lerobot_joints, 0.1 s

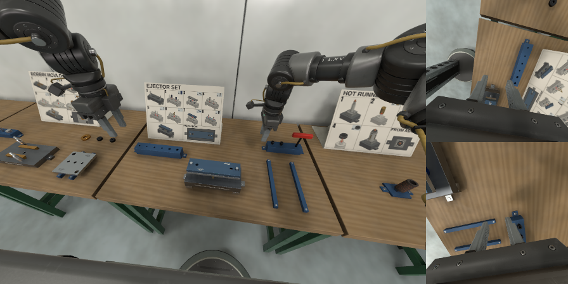R joints 113 14 -123 79 -67 27 -112, 605 -174 152, 0 0 -100, 100 -5 0, 36. L joints 142 43 -129 115 -76 33 60, 453 345 284, 0 0 -100, 100 -6 0, 40. Torso joints 734. Base. Camera 131 7 581, 69 6 -72, 9 -100 0
{"right_j1.pos": 112.8, "right_j2.pos": 13.6, "right_j3.pos": -123.2, "right_j4.pos": 79.5, "right_j5.pos": -66.7, "right_j6.pos": 27.0, "right_j7.pos": -112.3, "right_grip.pos": 33, "left_j1.pos": 142.4, "left_j2.pos": 43.3, "left_j3.pos": -128.5, "left_j4.pos": 115.1, "left_j5.pos": -75.9, "left_j6.pos": 33.0, "left_j7.pos": 60.0, "left_grip.pos": 36, "t1.pos": 733.5, "forward.pos": 0.0, "left.pos": 0.0, "turn_left.pos": 0.0}

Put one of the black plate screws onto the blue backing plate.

{"right_j1.pos": 111.7, "right_j2.pos": 13.8, "right_j3.pos": -127.8, "right_j4.pos": 70.9, "right_j5.pos": -65.9, "right_j6.pos": 29.8, "right_j7.pos": -120.8, "right_grip.pos": 28, "left_j1.pos": 142.4, "left_j2.pos": 43.2, "left_j3.pos": -128.6, "left_j4.pos": 115.1, "left_j5.pos": -75.9, "left_j6.pos": 33.0, "left_j7.pos": 59.9, "left_grip.pos": 36, "t1.pos": 733.5, "forward.pos": 0.0, "left.pos": 0.0, "turn_left.pos": 0.0}
